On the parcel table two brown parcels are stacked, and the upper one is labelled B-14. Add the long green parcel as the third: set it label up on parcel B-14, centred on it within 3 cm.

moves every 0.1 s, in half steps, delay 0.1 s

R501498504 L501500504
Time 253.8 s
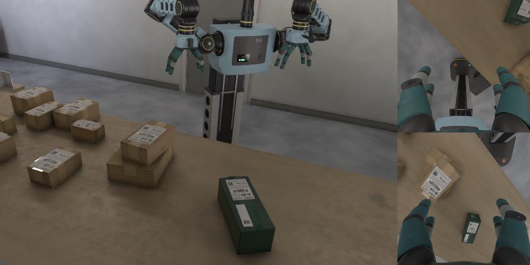C528 R490592554500600500591500541112t519434631i519566631m481566631r481434631e456546622 L598586570500600500409500460111t519566631i519434631m481434631r481566631e638561628

Rt500498499i500503499m500503499r500497499
Rt500490495i500511495m500511495r500489495
Rt500480489i500520489m500520489r500480489
Rt500475484i500525484m500525484r500475484 L501498504
Rt500480486i500520485m500520485r500480485
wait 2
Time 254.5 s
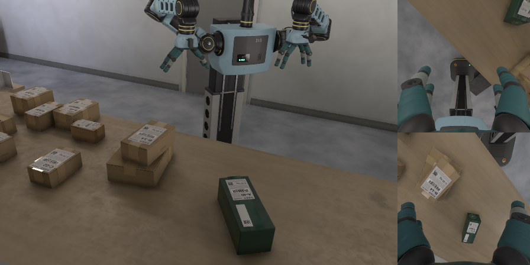C528 R490592554500600501591500541112t519410617i519589618m481589618r481411618e456546622 L598586570500600500409500460111t519566631i519434631m481434631r481566631e638561628

hold
Ri500502498m500502498r500498498
R498500501
R491502493497504497500
R480510477491508493500e485526493
R464520457485516488500e472548486
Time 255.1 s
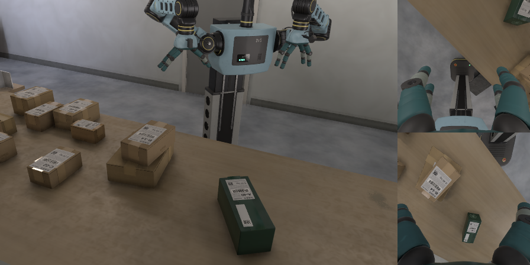C528 R490592553501600500592499540112t519405613i519592615m481592615r481408615e456547622 L598586570500600500409500460111t519566631i519434631m481434631r481566631e638561628

R449536437481522483500e463572479
R438556418478528480500e460594469
R432580401478534478500e463616460
R437608386478536478500e473636446
R455634376478538480500e487650439
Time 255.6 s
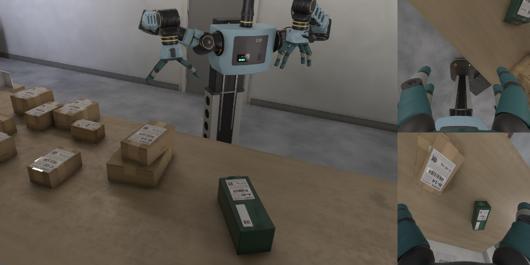C528 R479602538513598486597490524112t519405613i519592615m481592615r481408615e449561618 L598586570500600500409500460111t519566631i519434631m481434631r481566631e638561628

R483658371481536483500e508660425
R521674370483530487500e536658414
R565680370485524493500e565650406
R611674373485516499500e593634400
R652654382485508505500
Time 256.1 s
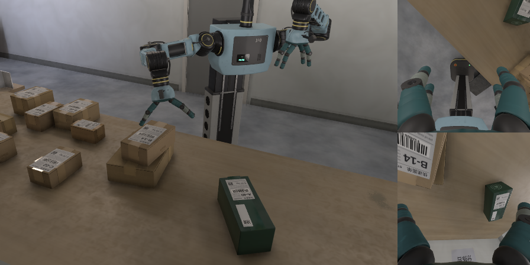C528 R479635511520594473598480505112t519405613i519592615m481592615r481408615e452592603 L598586570500600500409500460111t519566631i519434631m481434631r481566631e639561629

R684628394483500512500
R703596409478492516500
R709564426475488519500
R702534441472484518500
R684512456472484518500
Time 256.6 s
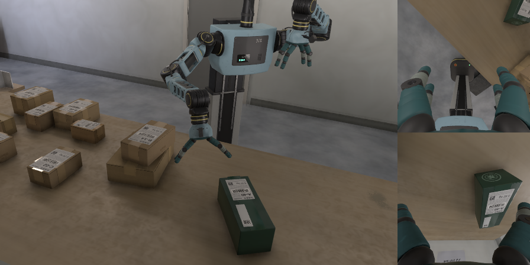C528 R515657491514592464599489509112t519405613i519592615m481592615r481408615e477610585 L598586570500600500409500460111t519566631i519434631m481434631r481566631e639561629

R658496467475484515500
R624490479479486512500
R583488488484490508500
R546490497
R520494502
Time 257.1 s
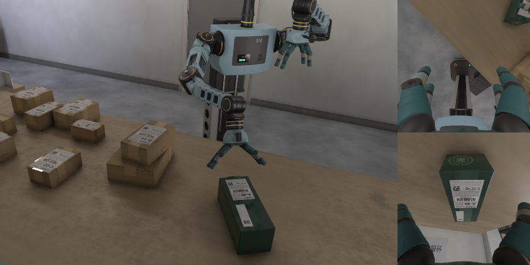C528 R541658485510587452598499519112t519405613i519592615m481592615r481408615e496612578 L598586570500600500409500460111t519566631i519434631m481434631r481566631e638560629

hold
hold
hold
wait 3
R500496506
hold
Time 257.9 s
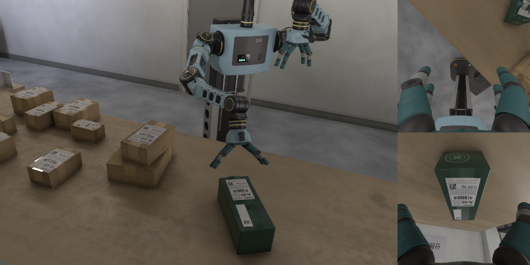C528 R543657485510587451598500519112t519405613i519592615m481592615r481408615e498612578 L598586570500600500409500460111t519566631i519434631m481434631r481566631e638561629

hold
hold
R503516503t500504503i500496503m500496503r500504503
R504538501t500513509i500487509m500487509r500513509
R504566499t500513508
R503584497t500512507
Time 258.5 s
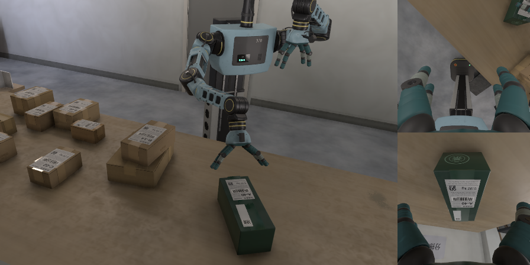C528 R543659485510587451598500519112t519410616i519589617m481589617r481411617e498612578 L598586570500600500409500460111t519566631i519434631m481434631r481566631e638561628

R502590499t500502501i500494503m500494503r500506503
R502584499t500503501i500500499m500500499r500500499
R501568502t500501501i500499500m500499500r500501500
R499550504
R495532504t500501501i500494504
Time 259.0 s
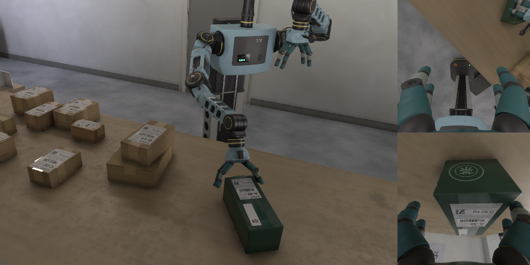C528 R544676484510587451598499520112t519421622i519584620m481580623r481420623e504616579 L598586570500600500409500460111t519566631i519434631m481434631r481566631e638560629

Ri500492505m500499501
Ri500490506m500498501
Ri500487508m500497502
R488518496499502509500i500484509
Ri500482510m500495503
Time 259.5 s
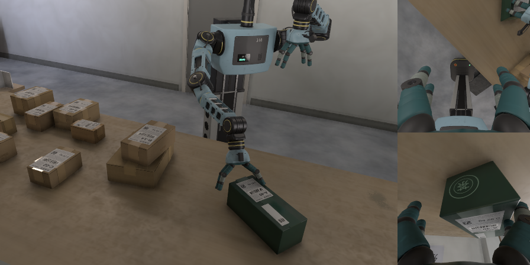C528 R545678485513587452598496520112t519421623i519588618m481581622r481421623e505617579 L599586571499600500409499460111t519566631i519434631m481434631r481566631e638561628

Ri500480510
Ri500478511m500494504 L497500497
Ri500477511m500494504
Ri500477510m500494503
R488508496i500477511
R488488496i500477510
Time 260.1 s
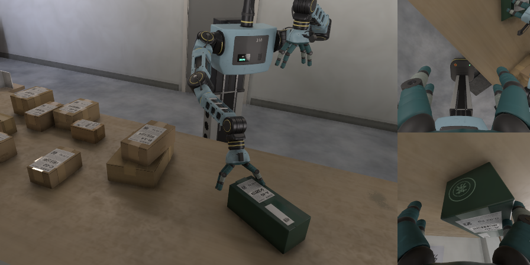C528 R545677485514587452598496520112t519421623i519583620m481579623r481421623e506617579 L599586571499600500409499460111t519566631i519434631m481434631r481566631e638561628

R492464496497494510500i500478510
R501440497494480506500i500479509
R517428500490466501500i500486506m500500501 L497498503
R534436505487458500500i500494503m500503499
R542466507487454498500i500502500
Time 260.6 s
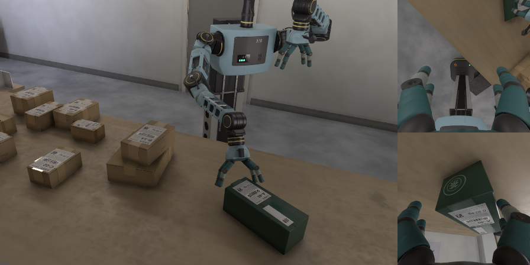C528 R545671483515586451596499528112t519421623i519563630m481575625r481421623e501615579 L598586570500600500409500460111t519566631i519434631m481434631r481566631e638561628

R546504505488452496500i500514494m500503498
R539536503490456495500i500516493
R526558502492464496500i500514494
R513562502494476496500i500508496
R505556502
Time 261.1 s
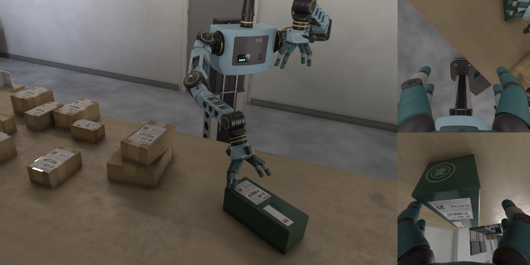C528 R553672484532582452583500556112t518421623i519575625m481578623r481421623e502616579 L598586570500600500409500459111t519566631i519434631m481434631r481566631e638561628

R501554502
Rt502508505
Rt503510506
R497538499t504513508
R498534501t505516509
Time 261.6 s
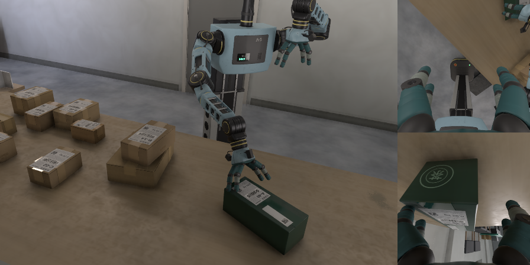C528 R554675484530580448581508558112t514413618i519578623m481579623r481421623e506617579 L599585573499600499409499460111t519566631i519434631m481434631r481566631e638561628

Rt505518510
R499532503514494485500t506519510
Rt506521511
R501532502t506522511
Rt506523511
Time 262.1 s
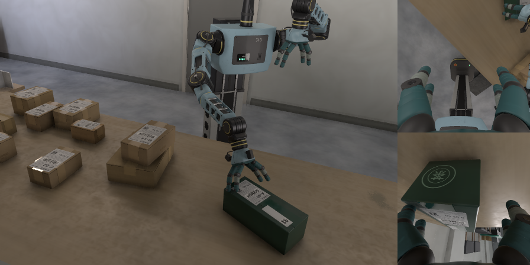C528 R553675484528580447580510559112t516415619i519578623m481579623r481421623e506617579 L598585572500600499409499460111t519566631i519434631m481434631r481566631e638561628

Rt506524511
Rt507525511
Rt506525511
Rt505525510
Rt505525510
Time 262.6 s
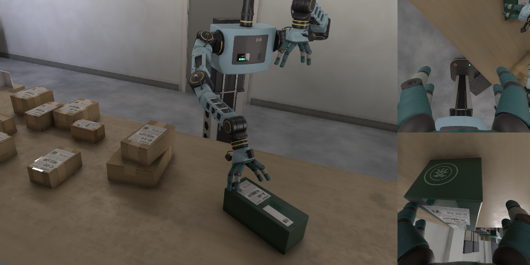C528 R554675484528580447580512559112t519418621i519578623m481579623r481421623e506617579 L599585573500600499409499460111t519566631i519434631m481434631r481566631e638561628

Rt504526510
R499530503t504525510
R494514502t503525511
R491490499t503525511
R487464498514494480500
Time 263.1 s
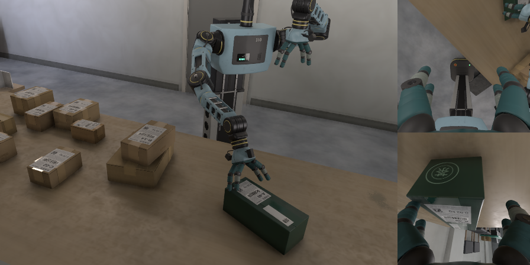C528 R553674484528580448580510559112t520421622i519578623m481579623r481421623e506617579 L598585572500600499409499460111t519566631i519434631m481434631r481566631e638561628

R488444496513490483500
R489428493510484486500t502516506 L500500500
R489426493505484490500t501507502
R486436490502486493500t497487495
R487460492501490496500t496480492
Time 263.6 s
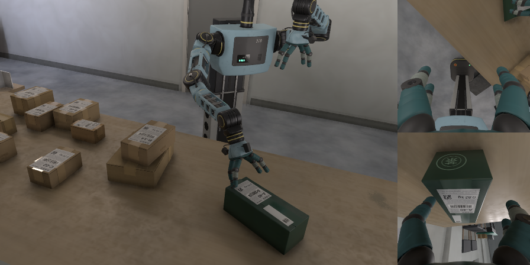C528 R551664481536582455577501564112t523443632i519578623m481579623r481421623e502613578 L598586570500600500409500459111t519566631i519434631m481434631r481566631e638561628

Rt496481492
hold
hold
R501496504
hold
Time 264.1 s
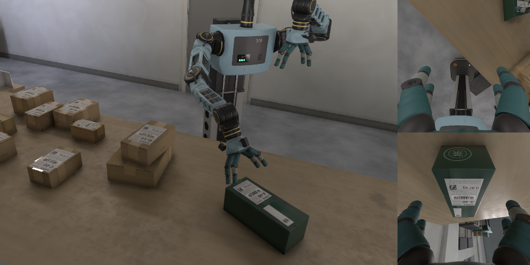C528 R549660479540581457574500567112t519422624i519578623m481579623r481421623e503610577 L598586570500600500409500460111t519566631i519434631m481434631r481566631e638560628

R500498506 L502500506
R499508504t500499500e510510499 L501510504e499512498
R499526504e510526499 L501526504e499528498
R501544504e512540498 L501546504e501544497
R501558504e510548499 L503560503e504556499
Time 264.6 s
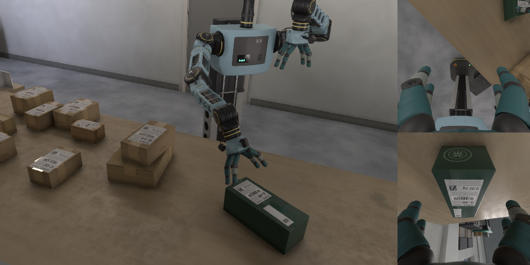C528 R549661480540581457574500567112t519421623i519578623m481579623r481421623e503611577 L598587570500600500409500460111t519566631i519434631m481434631r481566631e638562628

R501558504e510552499 L503562503e502558499
R501556504e508552499 L503558503e499558498
R500554506e508552499 L501556504e497556499
R500548506e506548498 L501550504e497552499
R500544506e506546498 L501546504e496550499
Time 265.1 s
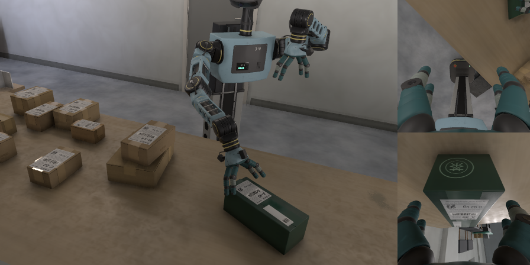C528 R549673479540581457574500567112t519421624i519578623m481579623r481421623e503622577 L598599570500600500409500460111t519566631i519434631m481434631r481566631e639573628

R501534504e503544497 L501534504e492544501
hold
hold
hold
hold
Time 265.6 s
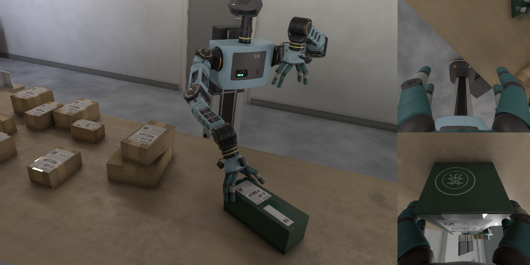C528 R549679479540581457574500567112t519421624i519579623m481579623r481421623e503630577 L598605570500600500409500460111t519566631i519434631m481434631r481566631e638580629

L501502504
hold
Rt500506503i500497502m500496502r500504502
Rt500507504i500496503m500495503r500505503
Rt500504502i500501500r500505503
Rt500499500m500497503r500503503
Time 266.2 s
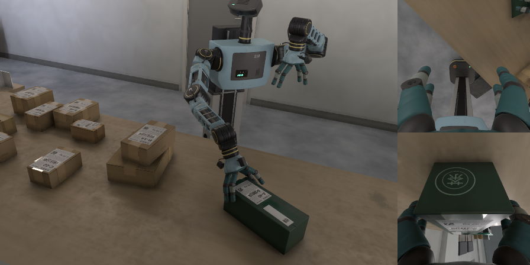C528 R549679479540581457574500567112t519424625i519577624m481576624r481423624e503630577 L598606570500600500409500460111t519566631i519434631m481434631r481566631e638580628

Ri500501499m500497502r500503502
Rm500496503r500504503
Rm500494503r500505503
Rm500495503r500505503
Rm500495503r500505503
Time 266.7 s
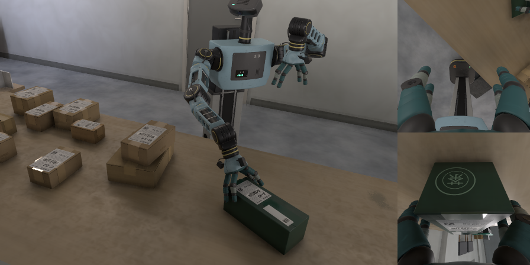C528 R549679479540581457574500567112t519423625i519579623m481571628r481428628e503630577 L598606570500600500409500460111t519566631i519434631m481434631r481566631e638580628

R499498509m500496502r500505502
R492498520m500495501r500505501
R484498533m500499500r500505501
R471500552t500506503i500496502m500496502r500503502
R463500570t500516507i500482508m500481506r500519506
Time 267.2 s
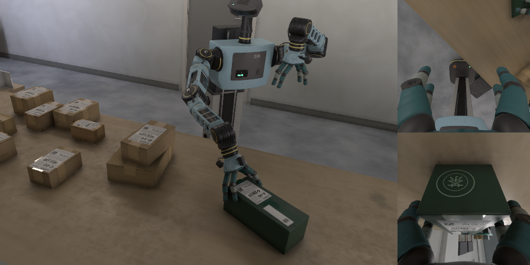C528 R548679481539581457574500567112t519422625i519579623m481566631r481434630e499631578 L598606570500600500409500460111t519566631i519434631m481434631r481566631e638580628

R453502586t500525509i500467511m500463506r500536506
R450502595t500527506i500461509m500456503r500546504
R446504601t500520504i500468505m500456503
R446504601m500456502r500545503
R445504599r500543503
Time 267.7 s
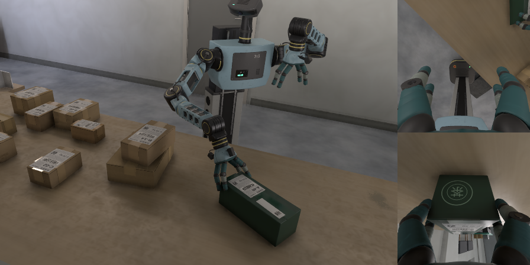C528 R540679496539581455575500567108t519438631i519562631m481562632r481436632e478635587 L599606570500600500409500460111t519566631i519434631m481434631r481566631e639580628

R448502596
R452502588
R461502577
R472502560
R481502544
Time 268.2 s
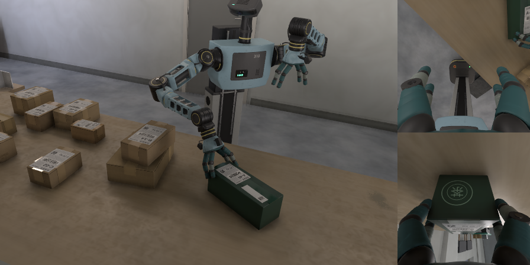C528 R529679513539580456575500567108t519438631i519562631m481562632r481436632e460628598 L598606570500600500409500460111t519566631i519434631m481434631r481566631e638580628

R491502529
R495502516
hold
hold
R499500504t499514503i500477503m500463503r500537504
R499498504t500506502i500491503m500485504r500515504
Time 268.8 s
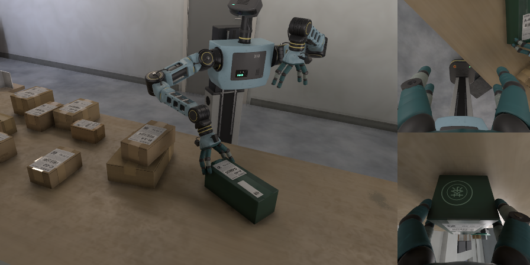C528 R527679518539581456574500567108t519438631i519562631m481562632r481436632e456624601 L598606570500600500409500460111t519566631i519434631m481434631r481566631e638580628

R499496504t500499500i500501500m500501500r500499500
R499494504t500497500i500503500m500503499r500497499
Rt500496500i500504500m500504498r500496498
R503490501t500486493i500515493m500515491r500486491
R509480490504500505500t500485491i500515492m500517489r500484489
R523470475510500509500t499489493i500512493m500511493r500490494
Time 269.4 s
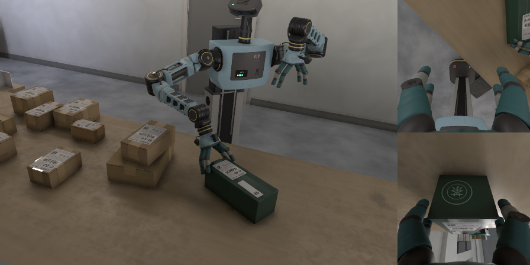C528 R527678519539581457574500567112t519428628i519571628m481571628r481428627e456624601 L598606571500600500409500460111t519566631i519434631m481434631r481566631e638580628

R543470453518502515500t499496498i500505497r500497498
R562474434524502519500
R574488421527504524500m500499501
R579500418528504526500t500501500
R575514428526502525500
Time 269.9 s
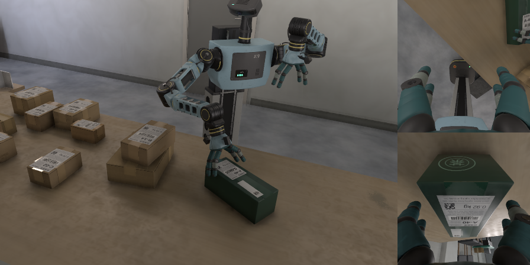C528 R536674507530590469575498566112t518421624i519579623m481579623r481421623e472632589 L598606570500600500409500460111t519566631i519434631m481434631r481566631e638580628

R564522440520502523500
R547528458515502520500
R531526472512502515500
R516520486
R507510496
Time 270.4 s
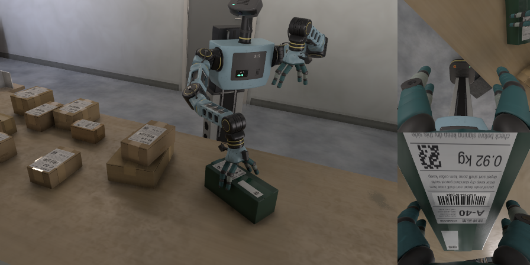C528 R546680497517597482576499566112t518422623i519579624m481578624r481421623e501628576 L598606570500600500409500460111t519566631i519434631m481434631r481566631e638580628

hold
hold
hold
hold
Rt500504503i500494504m500495504r500505503
hold
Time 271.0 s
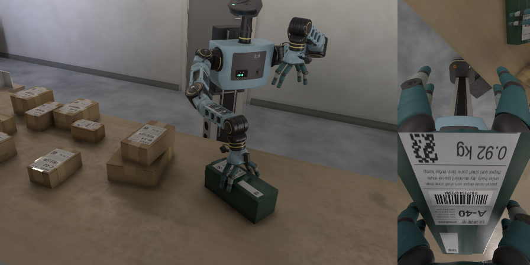C528 R547681496516597482576500565112t518422623i519579624m481578624r481421623e505627576 L598606570500600500409500460111t519566631i519434631m481434631r481566631e638580628

Rt500504503i500494504m500494504
Rt500499499i500494504m500493504r500504503
Ri500494503m500492504
Ri500499500m500493503r500503502
Rm500493502r500499500
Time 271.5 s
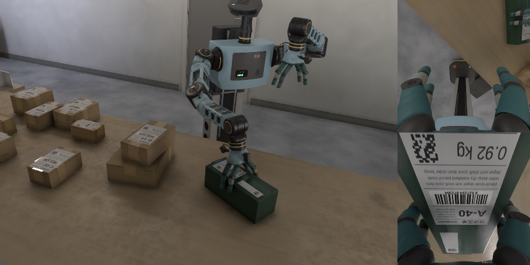C528 R547680496516597482576500565112t518423624i519571628m481569630r481427627e505627576 L598606570500600500409500460111t519566631i519434631m481434631r481566631e638580628

Rm500497501
Rt500508504i500484506m500485505r500515506
Rt500518507i500467508m500469506r500532509
Rt500526509i500455507m500455505r500545508
Rt500524507i500460505m500456503r500544507
hold
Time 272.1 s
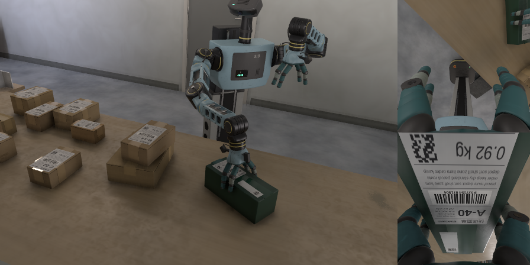C528 R547680496516597482576500565112t518428626i519564631m481563632r481429628e505627576 L598606571500600500409500460111t519566631i519434631m481434631r481566631e638580628

Rr500542507
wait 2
R499488503
R499476503
R496454506
R495430510
R490410514500504500500
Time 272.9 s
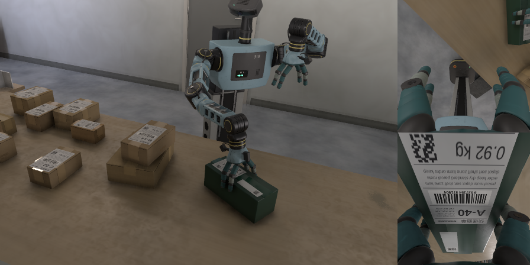C528 R546678496516597482576499565112t518429626i519563631m481562632r481430628e504627575 L598606570500600500409500460111t519566631i519434631m481434631r481566631e638580628

R483398519500508500500
R482406517500512500500
R482424515500514500500
R487450511
hold
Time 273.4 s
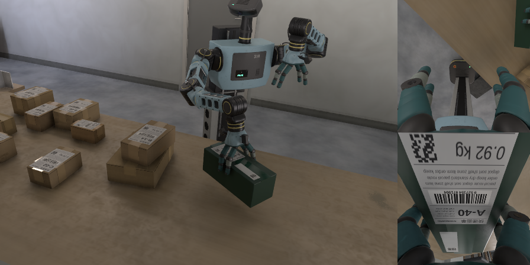C528 R543662498515597481580500560112t518429626i519563631m481562632r481430628e498622575 L598606570500600500409500460111t519566631i519434631m481434631r481566631e639580629

hold
Ri500464505r500543507
hold
hold
R489470510498508501500
R474448517498516501500
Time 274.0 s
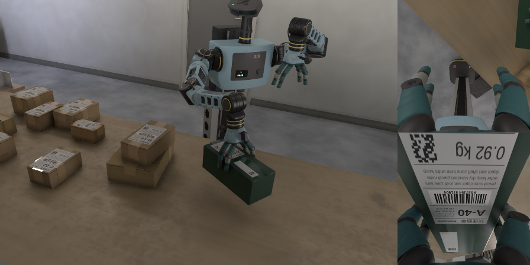C528 R543660498514597481581499559112t518429626i519563631m481562632r481430628e498622575 L598606570500600500409500460111t519566631i519434631m481434631r481566631e639580629

R449422530500526500500
R428408544500534500500
R407406555500538500500
R395410564500542500500
R387420566501542502500
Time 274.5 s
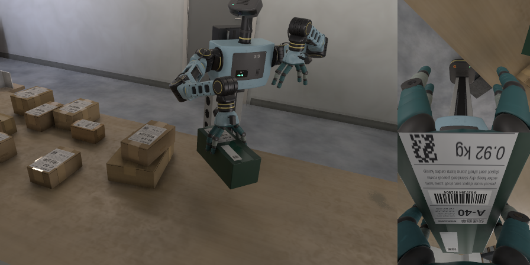C528 R530646504511597478591500541112t518429626i519563631m481562632r481430628e487619577 L598606570500600500409500460111t519566631i519434631m481434631r481566631e639580629

R384430568503542501500i500465505m500457503
R380438569503542501500
R376444570503542501500
R372452572503544501500
R371458574503544501500
